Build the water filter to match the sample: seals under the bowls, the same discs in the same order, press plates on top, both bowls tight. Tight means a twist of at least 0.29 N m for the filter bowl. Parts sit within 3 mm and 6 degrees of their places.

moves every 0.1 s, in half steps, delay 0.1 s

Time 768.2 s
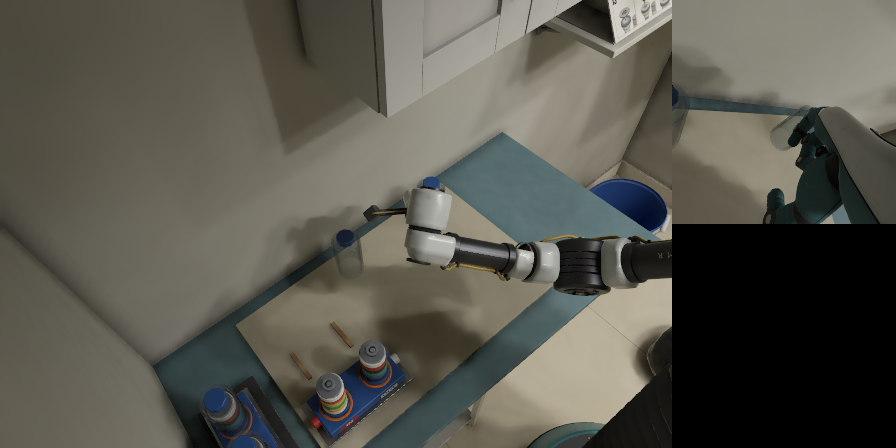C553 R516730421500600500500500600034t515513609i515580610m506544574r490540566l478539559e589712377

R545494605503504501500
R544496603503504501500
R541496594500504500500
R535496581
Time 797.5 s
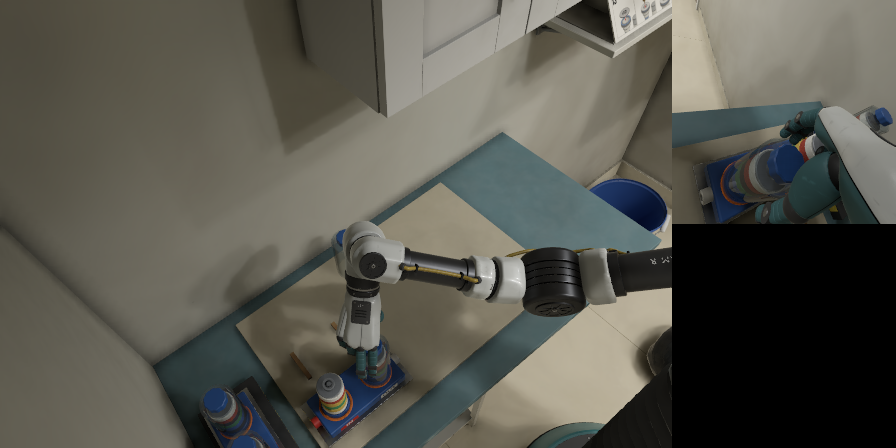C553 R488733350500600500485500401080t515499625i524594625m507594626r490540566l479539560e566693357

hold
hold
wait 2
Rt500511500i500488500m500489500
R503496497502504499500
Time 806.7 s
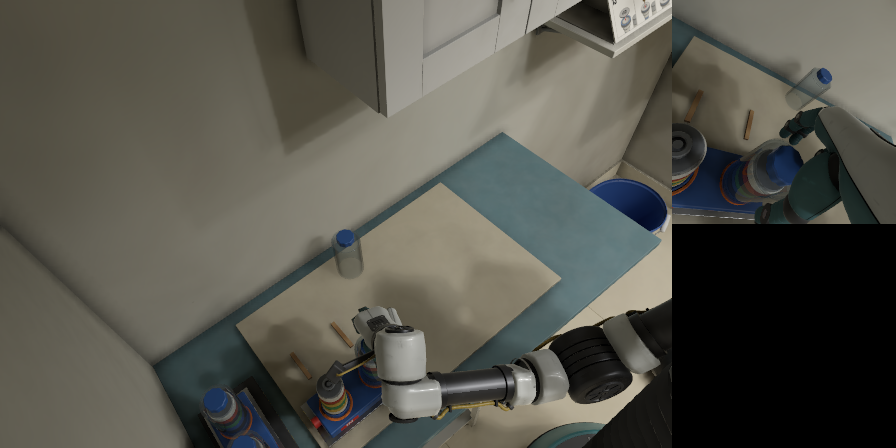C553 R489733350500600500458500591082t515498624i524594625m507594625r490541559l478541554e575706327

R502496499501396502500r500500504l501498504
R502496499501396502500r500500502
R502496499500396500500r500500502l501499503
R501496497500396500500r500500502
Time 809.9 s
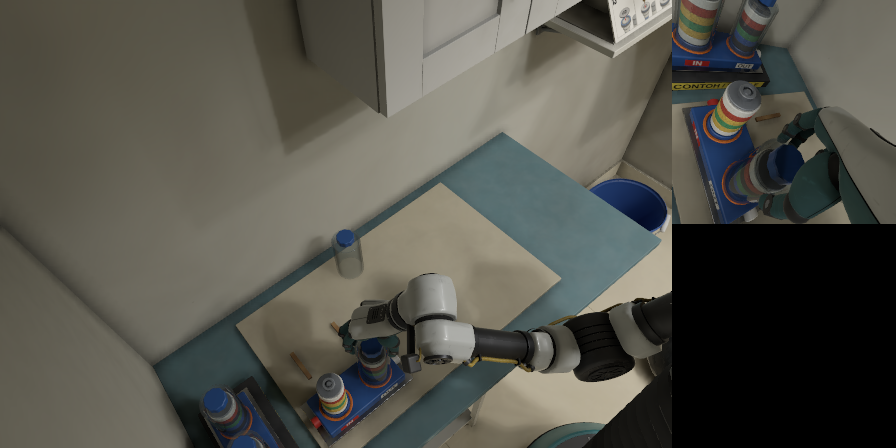C553 R489733350500600499405501531059t516510625i524584626m506584625r491540559l479539553e584718339

R504498501504608499500
R504498501502600499500t500533494m500484497r499501499l500501499
R504498501502576499500
R504500501502552499500
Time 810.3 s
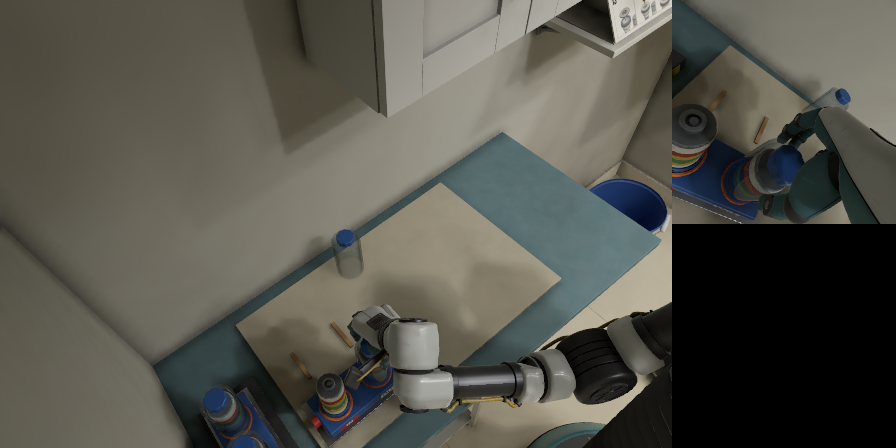C553 R489733349500600499450500587059t515509625i524584626m506584625r490541557l479541552e579710328

R505504503502542499500i498483498r500501499l500501499
R507504502500538500500t505533494
R507504502500530500500
R507504502499522498500t509533494r500501499
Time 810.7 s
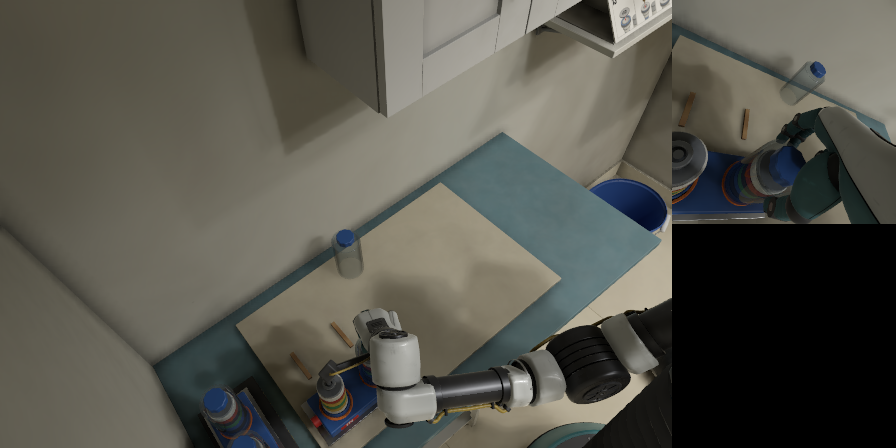C553 R488733349499600500477500597059t510510624i525583626m507584625r490542556l478542551e574704326

hold
Rt512533494m498483496
hold
Rt513534494
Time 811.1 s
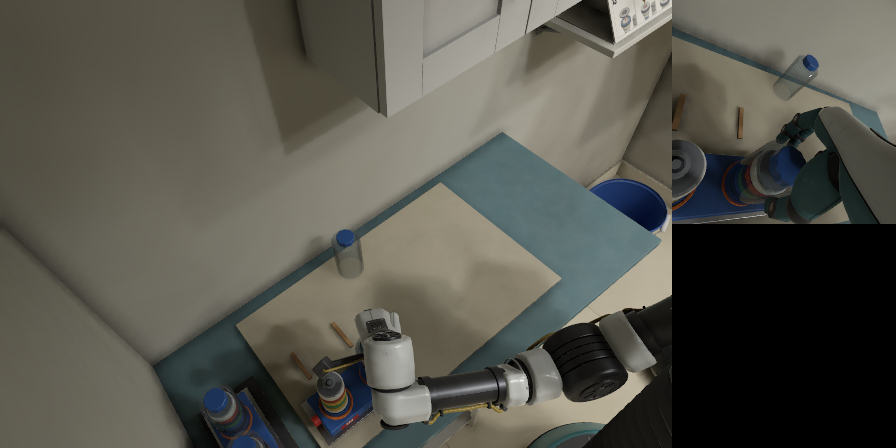C553 R488733350500600500483500598059t510509624i525582625m508584625r490543556l478542551e572701326

Rt511529495i497486498m498485497
R506500500t505512499i499494499m499494499
R506498500500504500500t499499500i500501500m500501500
Rt499498500i500503500m500503500
R506494498500502500500t500496500i500505500m500505500
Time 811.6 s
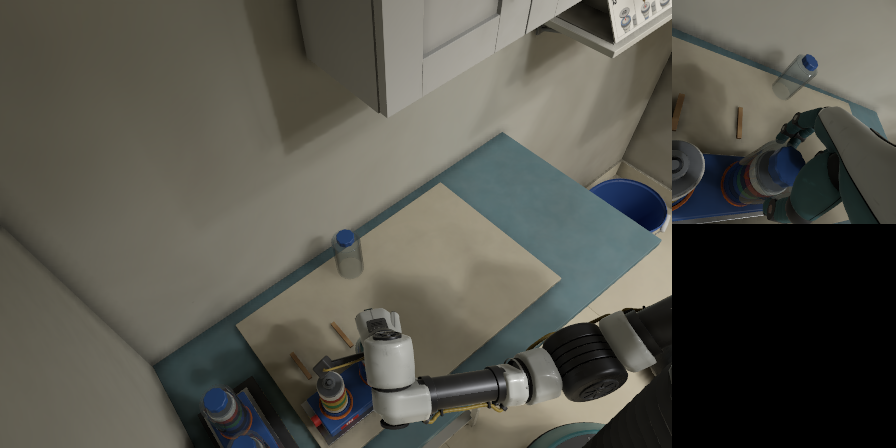C553 R489733350500600500483500599062t510507624i526583625m507585625r490543556l478542551e572701326

R503468497t502489500i499513500m500513500r500499504l500499503
R502434499t504490500i499511500m499509500
R508426525500496500500t504494500i498507500m499505500r500498507l501498506
R519444557500494500500t503500500i499501500l500499503
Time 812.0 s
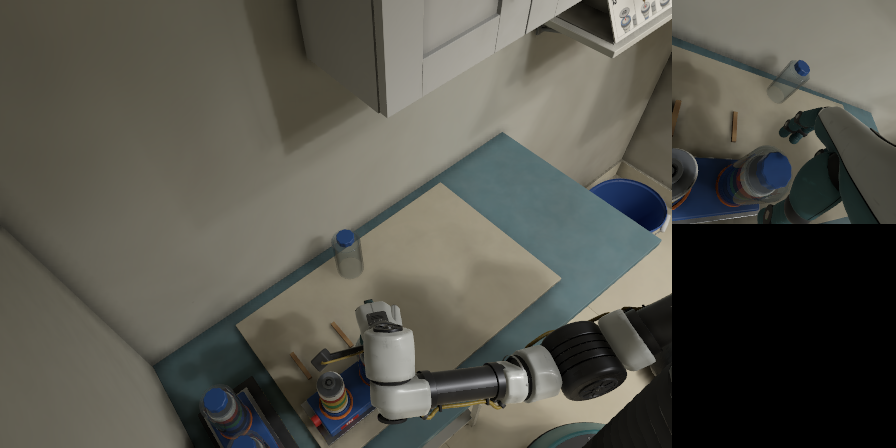C553 R489725350500600500484500599084t513497624i525595625m507596625r490542559l478541553e571700326

R528470586500492500500t501502500r500500504l500500503
R531488599500490500500r500500502l500500502
R532500605500490500500r500500502
R531502606500490500500
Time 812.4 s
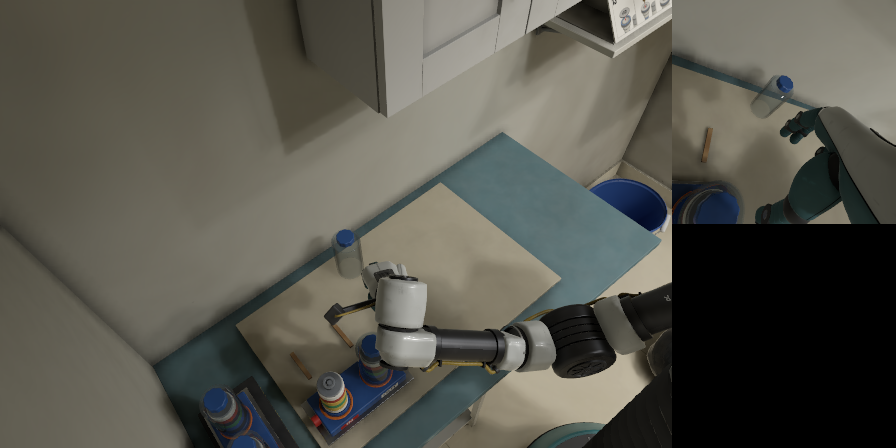C553 R494720369500600500477500597083t515498624i524596625m507596625r490541564l478540557e572704336

R532504603500490500500r500500502l500500501
R531504601500490500500
R529504596500492500500
R526502584502494499500l501499501
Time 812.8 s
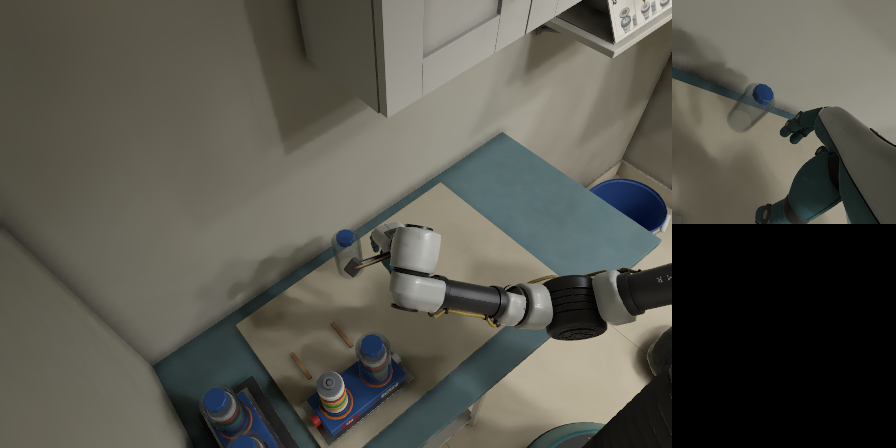C553 R500722391500600500470500595082t515498624i524596625m507596625r490541566l478540559e577710353

R518500555502496499500
hold
hold
R503494495
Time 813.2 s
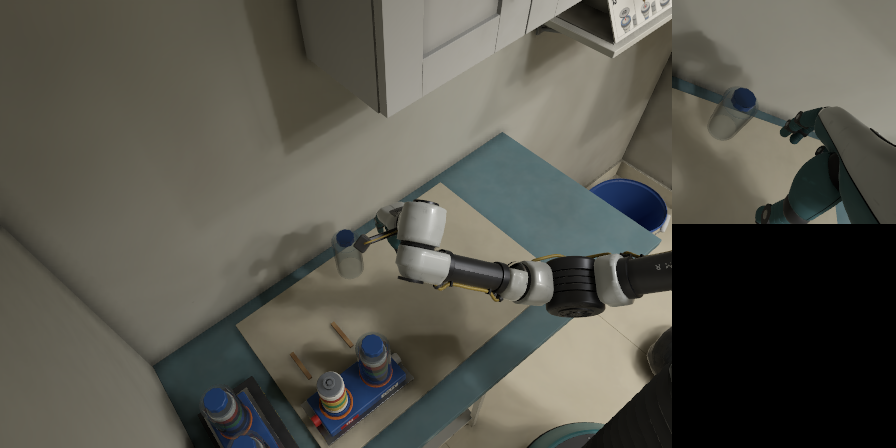C553 R502723401500600500468500595082t515498624i524596625m507596625r490541566l479539560e580711363

hold
B502501501
B509504507
B519510516
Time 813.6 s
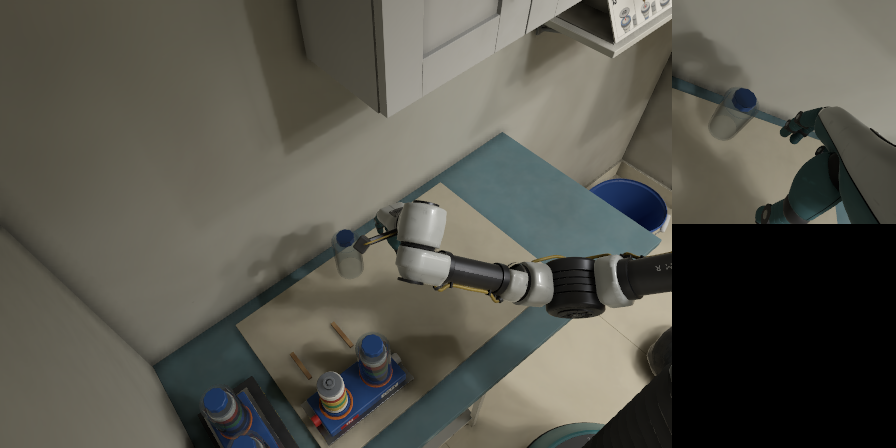C553 R502722401500600500468500595082t515498624i524596625m507596625r490541566l479539560e580711363

B528515524
B534518529
B535519529
B532518527
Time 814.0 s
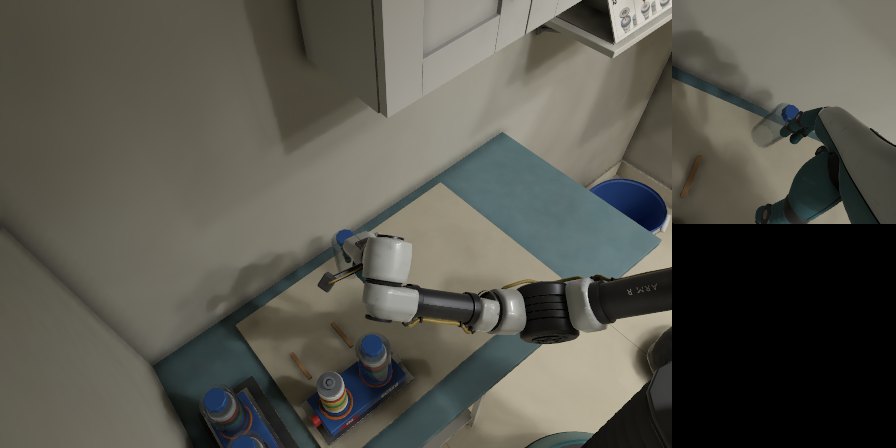C553 R482722381500600500461500592082t515498624i524596625m507596625r490541566l479539560e565711351

B524513521
B514508512
hold
hold
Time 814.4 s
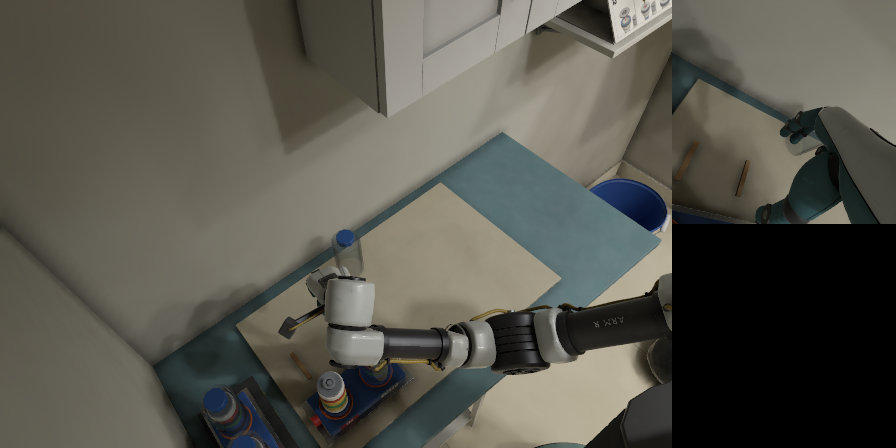C553 R469723366501600500456500590082t515498624i524596625m507596625r490541566l479539559e552711340

hold
hold
hold
hold
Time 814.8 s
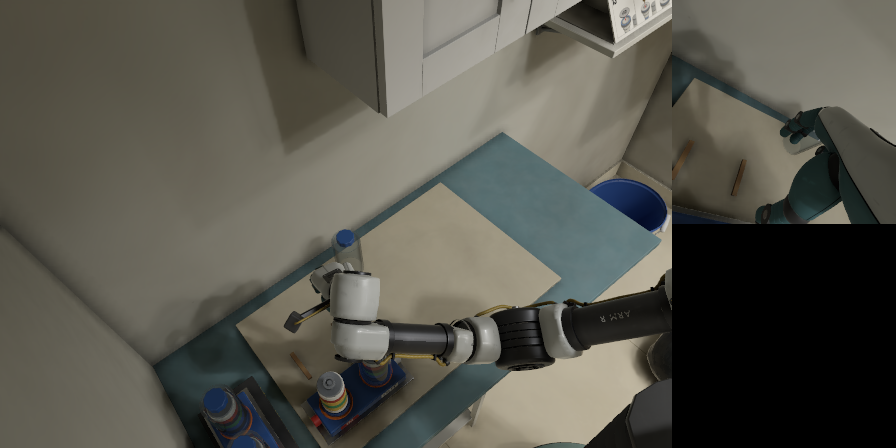C553 R470722367500600500456500590082t515498624i524596625m507596625r490541566l479539559e552711340

hold
R504496501
hold
hold
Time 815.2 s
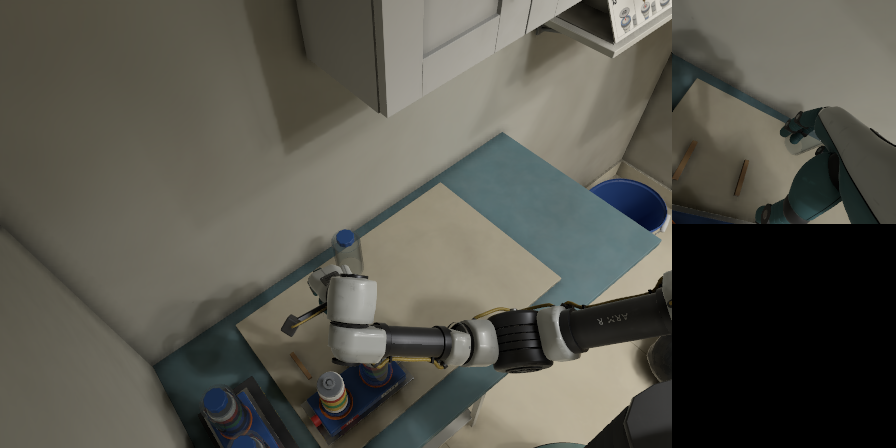C553 R470722367500600500456500590082t515498624i524596625m507596625r490541566l479539559e552711340

R504486520500498500500
R506480544500496500500
R511488572500494500500
R515506585500492500500
